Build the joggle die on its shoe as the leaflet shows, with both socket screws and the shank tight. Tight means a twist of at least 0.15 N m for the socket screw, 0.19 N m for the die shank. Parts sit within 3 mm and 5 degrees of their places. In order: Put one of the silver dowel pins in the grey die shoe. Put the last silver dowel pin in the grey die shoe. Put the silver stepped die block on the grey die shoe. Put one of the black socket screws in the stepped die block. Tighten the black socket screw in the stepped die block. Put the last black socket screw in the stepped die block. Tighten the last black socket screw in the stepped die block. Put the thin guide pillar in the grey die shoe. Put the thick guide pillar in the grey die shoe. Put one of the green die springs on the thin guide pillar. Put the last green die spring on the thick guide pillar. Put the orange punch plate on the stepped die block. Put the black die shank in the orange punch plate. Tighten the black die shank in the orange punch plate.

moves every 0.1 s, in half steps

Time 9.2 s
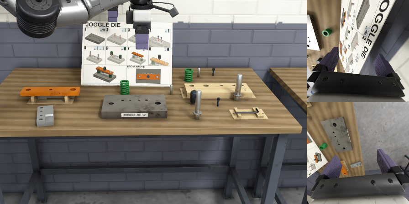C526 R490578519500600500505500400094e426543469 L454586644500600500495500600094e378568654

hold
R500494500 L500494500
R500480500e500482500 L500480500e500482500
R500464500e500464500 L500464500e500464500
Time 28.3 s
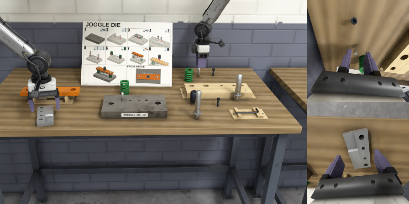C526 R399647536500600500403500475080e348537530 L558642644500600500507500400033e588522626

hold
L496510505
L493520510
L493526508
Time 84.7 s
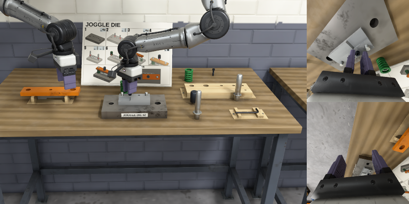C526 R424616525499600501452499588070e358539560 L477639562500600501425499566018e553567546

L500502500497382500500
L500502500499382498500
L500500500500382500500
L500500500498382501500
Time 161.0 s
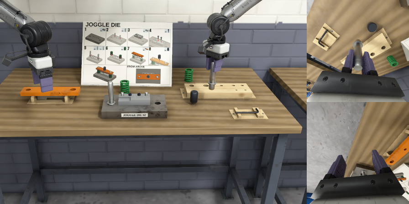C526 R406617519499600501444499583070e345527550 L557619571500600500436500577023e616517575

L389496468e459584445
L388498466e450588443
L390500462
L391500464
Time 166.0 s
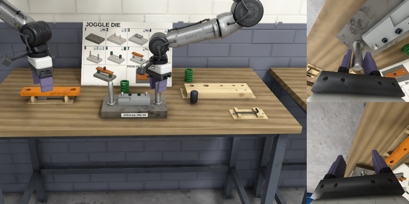C526 R406617519499600501444499583070e344527550 L505634556500600500436500577037e580557553

hold
hold
hold
hold
R516504518500500500492 L501478502
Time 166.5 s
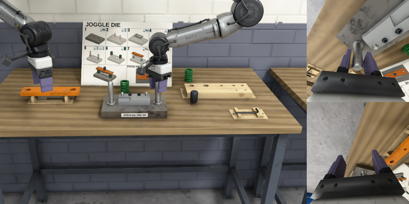C526 R406617519499600501444499583070e344527550 L505634556500600500436500577035e580557553

R535508541 L505454506501500502526
R556514565 L514442529
R569516579e552532566 L523442555
R576516588e559530569 L533458578
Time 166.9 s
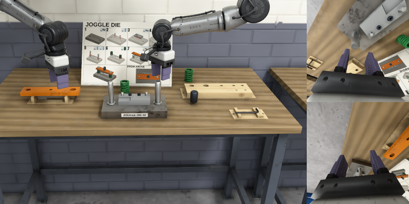C526 R418620533499600501444499583062e352533561 L508622563499600500436499577048e586554556

R577516587e563526571 L544478589
R577518590e567520570 L549492593
R575518591e567514567 L549496593
R572516593e566508565 L545498594e531468574
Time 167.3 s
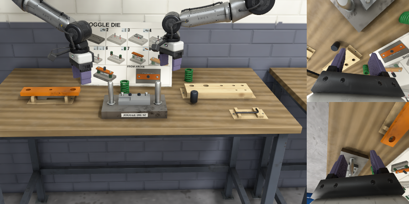C526 R434623552499600501444499583062e366537576 L518620583499600500436500577061e594548568

R571512592e565502561 L543498598e526466585
R571512592e566500555 L543500601e523464578
R569512589e567498550 L543502595e521458574
R567512587e566498545 L547502593e517460567
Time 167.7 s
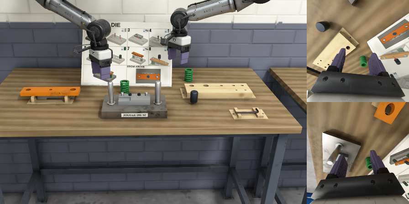C526 R449626571499600501444499583062e381537588 L528621603500600500436500577061e599540585

R567512590e565498541 L546500595
R568516584e568500534 L544504592
R566520578e570502527 L545508591e505470544
R557532570e566510515 L544518589e499474548
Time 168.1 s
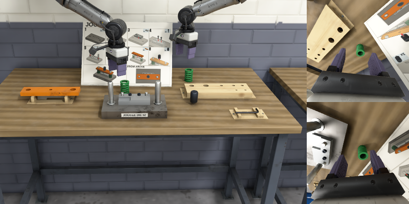C526 R464630589499600500444499583062e395537595 L537622623500600500436500577061e601533595

R547544560 L544532582
R528544534 L529560556
R511538512 L516580528
R499522498 L504572509
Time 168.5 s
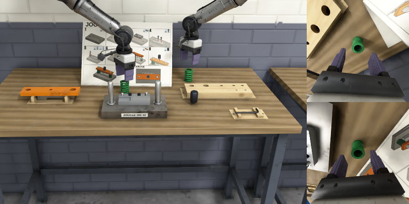C526 R469639596499600500444499583062e406541595 L543635634499600500436500577061e597536600

L501548502
R501500502 L502524499
hold
hold
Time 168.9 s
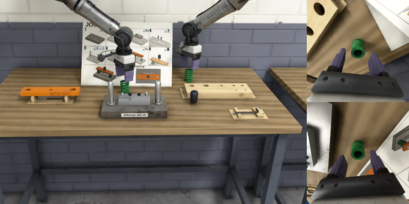C526 R469639596499600501444499583062e406541595 L543640634500600500436500577061e594539600

L500500500
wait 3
R500512500
R499526498
R500532497
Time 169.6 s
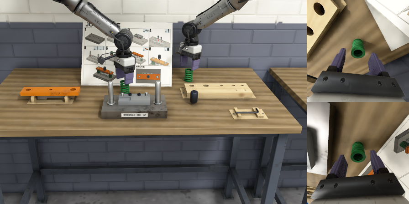C526 R469643595499600501444499583062e407543594 L543640634500600500436500577061e594539600

R502530499
R501526502
R501520502
R500510500
